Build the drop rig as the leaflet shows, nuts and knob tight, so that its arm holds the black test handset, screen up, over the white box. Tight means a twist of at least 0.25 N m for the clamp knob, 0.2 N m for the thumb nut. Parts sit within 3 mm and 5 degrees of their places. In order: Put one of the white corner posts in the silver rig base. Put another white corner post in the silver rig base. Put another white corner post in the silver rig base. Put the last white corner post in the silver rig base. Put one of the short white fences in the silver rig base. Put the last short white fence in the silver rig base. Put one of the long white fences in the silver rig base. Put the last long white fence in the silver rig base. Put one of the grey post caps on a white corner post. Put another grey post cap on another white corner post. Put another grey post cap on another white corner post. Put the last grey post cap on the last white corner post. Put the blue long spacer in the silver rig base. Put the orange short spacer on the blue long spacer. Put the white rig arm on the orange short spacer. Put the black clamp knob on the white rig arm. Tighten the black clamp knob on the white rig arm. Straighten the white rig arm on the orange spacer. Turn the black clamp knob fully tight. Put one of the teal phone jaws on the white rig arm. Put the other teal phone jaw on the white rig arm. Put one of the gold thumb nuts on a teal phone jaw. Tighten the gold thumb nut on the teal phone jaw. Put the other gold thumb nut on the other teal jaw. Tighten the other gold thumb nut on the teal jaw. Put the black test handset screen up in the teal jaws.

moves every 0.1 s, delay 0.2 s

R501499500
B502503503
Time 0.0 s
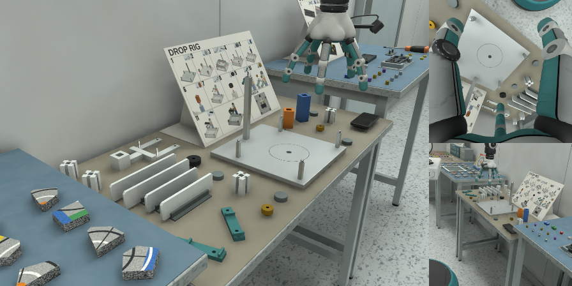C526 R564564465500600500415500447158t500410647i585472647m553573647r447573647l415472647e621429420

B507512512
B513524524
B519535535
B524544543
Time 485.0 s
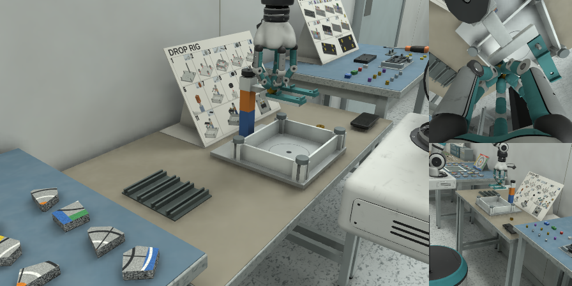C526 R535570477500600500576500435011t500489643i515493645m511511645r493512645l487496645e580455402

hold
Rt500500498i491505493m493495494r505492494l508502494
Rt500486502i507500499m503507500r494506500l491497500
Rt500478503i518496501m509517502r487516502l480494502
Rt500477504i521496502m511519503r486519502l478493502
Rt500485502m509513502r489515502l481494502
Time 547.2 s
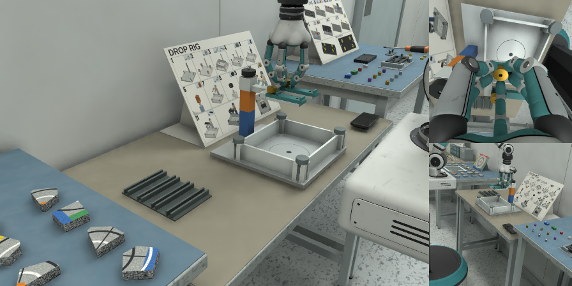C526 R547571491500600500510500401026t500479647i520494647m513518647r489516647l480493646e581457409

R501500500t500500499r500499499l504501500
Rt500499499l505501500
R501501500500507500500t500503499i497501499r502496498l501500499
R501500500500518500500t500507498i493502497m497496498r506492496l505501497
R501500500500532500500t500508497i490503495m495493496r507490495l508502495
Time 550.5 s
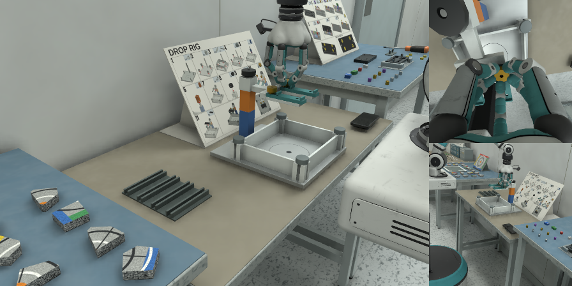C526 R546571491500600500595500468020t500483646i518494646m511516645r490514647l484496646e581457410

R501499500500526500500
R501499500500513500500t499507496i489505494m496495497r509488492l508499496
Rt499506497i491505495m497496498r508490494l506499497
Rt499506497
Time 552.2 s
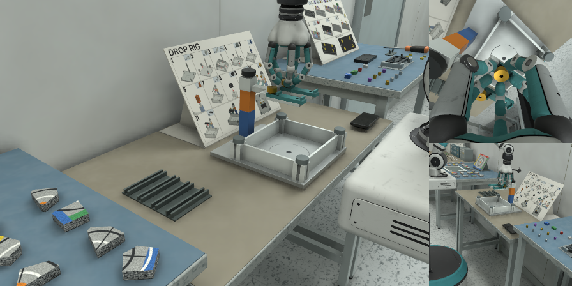C526 R546571491500600500559500419034t500476646i524492646m515521646r485520646l478493646e581458410

R501499499500496500500
R501499499500485500500m499498500
R501499499501473500500m498498500r500499500
R500499499501460500500
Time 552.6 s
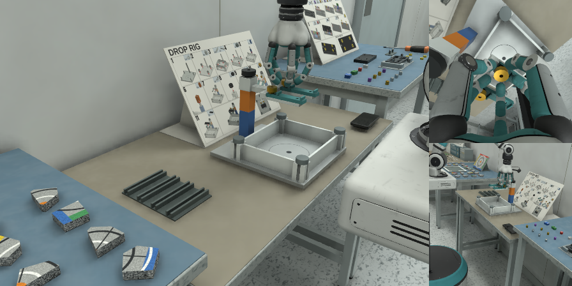C526 R546571491500600500560500420037t500475646i524492646m517523647r485521646l476492646e581458410

R500499499500451500500
R501499500500448500500
R501499500500448500500
R501499499500448500500
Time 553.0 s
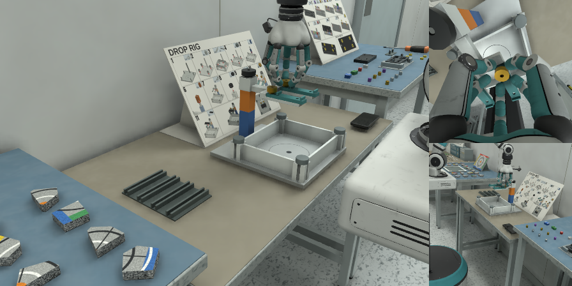C526 R546571491500600500593500464035t500475646i524492646m515521647r485521646l476492646e581457409

R501499499500448500500
R501499499500448500500
R501499499500448500500
R500499500500448500500
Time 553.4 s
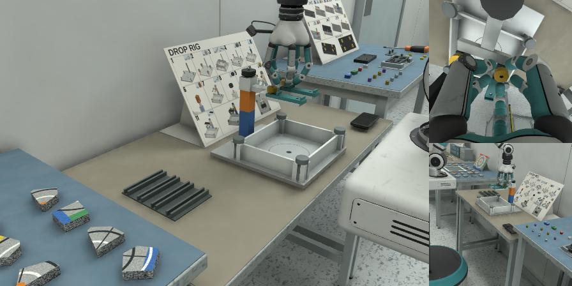C526 R546571491500600500591500541035t500475646i524492646m515521647r485520646l476492646e581457409

R500499500500448500500
R501499500500448500500
R502499499500448500500
R502499499500448500500
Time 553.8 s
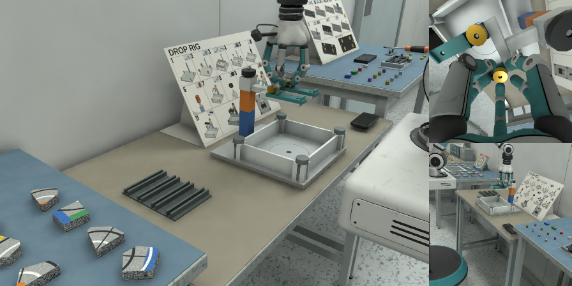C526 R546571491500600500536500593035t500475646i524492646m515521647r485520646l476492646e581457409

R501500500500448500500
R500500500500448500500
R500499500500448500500
R501499500500448500500
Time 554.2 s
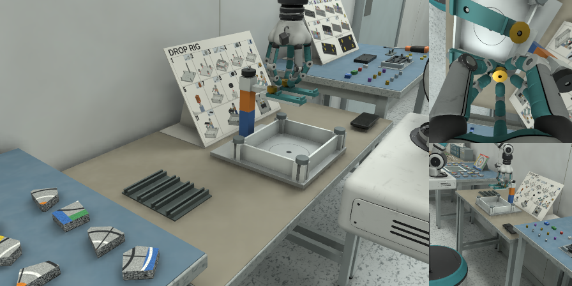C526 R546571491500600500459500591035t500475646i524492646m515521647r485520646l476492646e581457410

R502499500501448500500
R502499499501448500500
R501499499500448499500
R501499499500449499500
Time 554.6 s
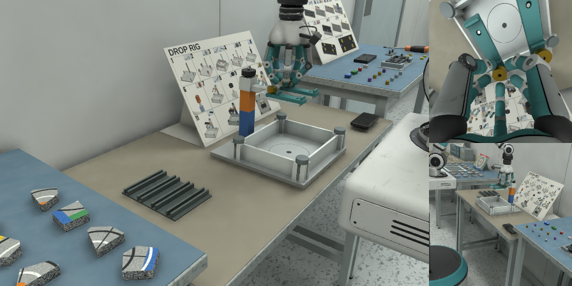C526 R546571491499600500404499527035t500475646i524492646m515521647r485520646l476492646e581457410

R500499499500449500500
R500499499500448500500
R501499499500448500500
R501500499500448500500
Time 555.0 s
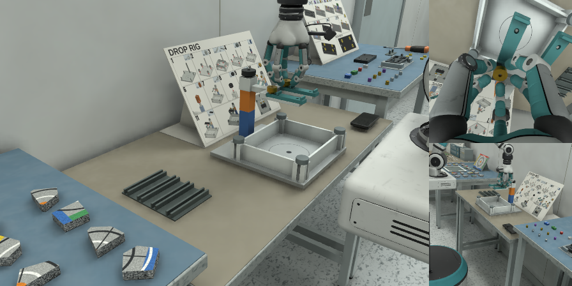C526 R546571491500600500408500460035t500475646i524492646m515521647r485520646l476492646e581458410

R501500500500448500500
R501499500500449500500
R501499500500458501500
R500499499500470501500
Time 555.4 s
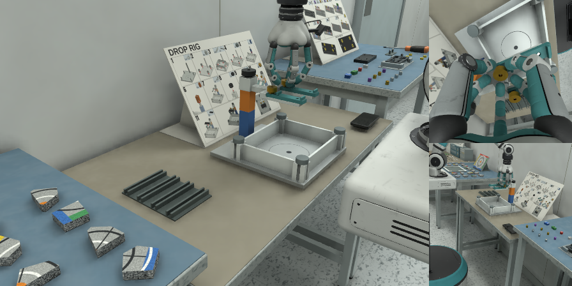C526 R546571491500600500463500407035t500475646i524492646m515521647r485520646l476492646e581458410

R500499499501484500500
hold
R501499499500499500500
hold
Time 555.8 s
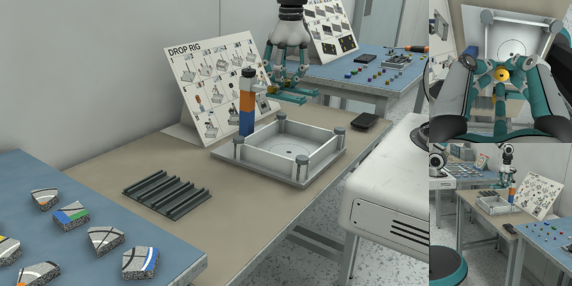C526 R546571491500600500509500400035t500475646i524492646m515521647r485520646l476492646e581458410

hold
Rt500501500i499501500m499498500r501499500l501500500
Rt500504500i496502500m497496500r503497500l504501500
Rm497496500r503497500
Rt500504500i496501500m500499500r503496500l504502500
Rt500504500i496501500r503496500l505502500
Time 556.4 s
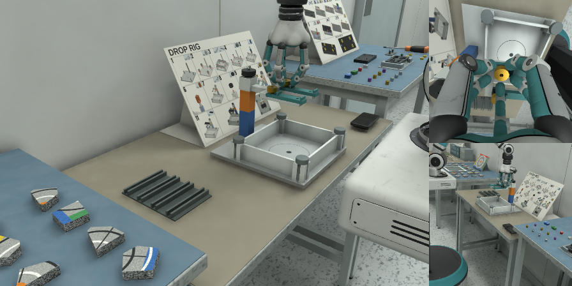C526 R546571491500600500510500401032t500476646i524492646m514520647r485519646l477492646e581458410

Rt500504500i496501500m500500499r503496500
Rt500499500i498501500r503496500l505501500
Ri500499500r500499500l505501500
R501500499500502500500l505502500
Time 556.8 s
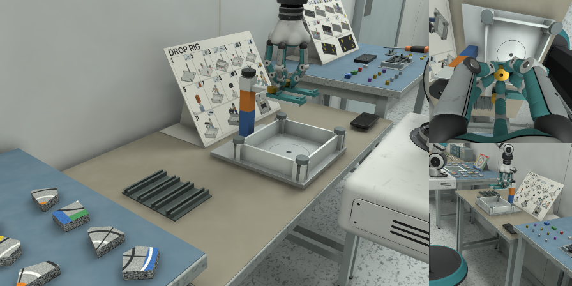C526 R546571491500600500510500401026t500481647i520494647m514520647r489515647l482494647e581458410

R502500499500512500500t500503499i495501498m498497499r503496498l503501498
R502500499500523500500t500507498i490503496m495494497r506492496l507503495
R501500500500537500500t500510496i486505493m493490495r508489493l512504492
R501500500500547500500i487506493m494492495r508489493
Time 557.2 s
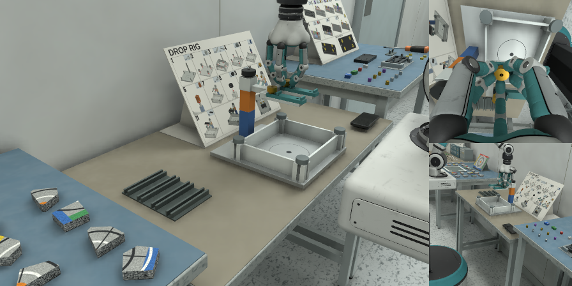C526 R546571491500600500503500400026t500479646i520493647m514519646r489515647l484495648e581457410

R501500499500551500500l512502493
R501500499500552500500r507489493
R501500499500553501500l512501494
R501499498500553501500
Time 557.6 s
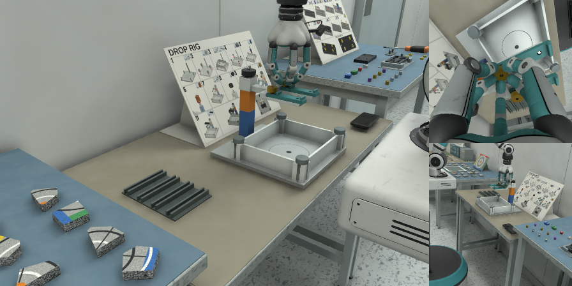C526 R546571491500600500442500419020t500482646i518493647m511515645r490514647l485496646e581458410

R501499498500552500500
R501499499500552500500
R500499499500553500500
R500499498500553501500
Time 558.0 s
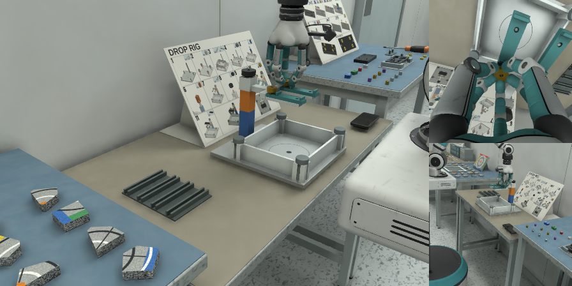C526 R547571491500600501401500484020t500481646i518493646m511515645r490513647l485496646e581458410

R500499499500552501500
R500499499500552501500
R499499499500553500500
R499499499500553500500
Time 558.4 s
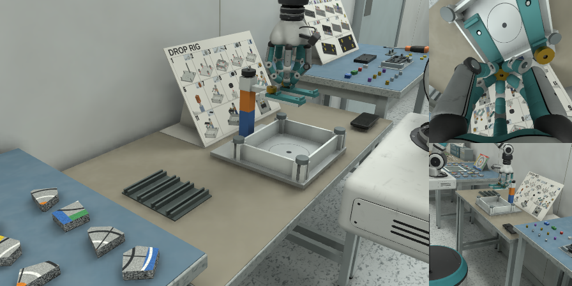C526 R547571491500600500419500559020t500482646i518493647m511515645r490513647l485496646e581457410

R499499500500552501500i488507493m496494496l512500493
R499499500500552501500
R499499500501553501500
R499499500501553500500
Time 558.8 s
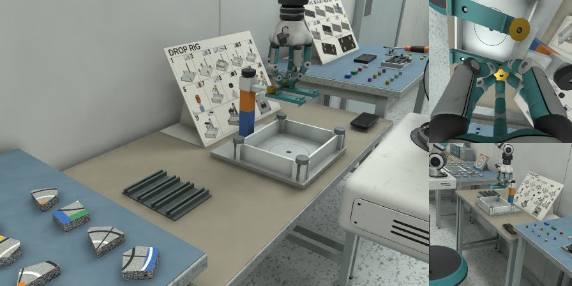C526 R547571491500600500484500599020t500482646i518493646m511516645r490513647l485496646e581458410

R499499501500553500500m496494497l511501495
R499499501500552501500
R499499501501552501500
R499499501501553500500
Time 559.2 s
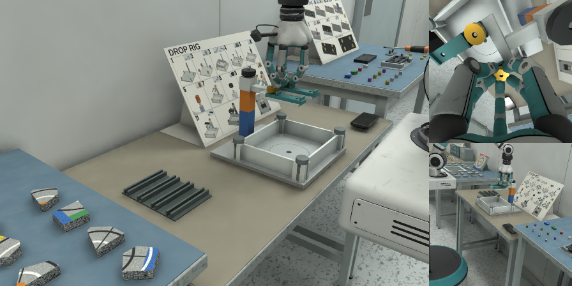C526 R547571490500600499567500574020t500482646i518493646m510516644r489513647l485495646e581458410

R499499502501553500500
R499499502501552500500
R499499502500552501500
R500498501500552501500
